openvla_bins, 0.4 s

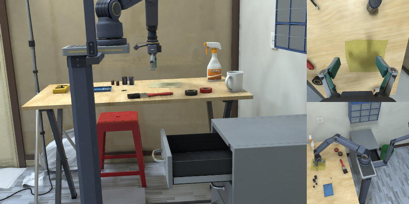R 1 -184 1973, 4 97 23, 10 -23 97, 93. Camera 1090, -4 -97 -23

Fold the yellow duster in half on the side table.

165 164 106 128 130 128 99
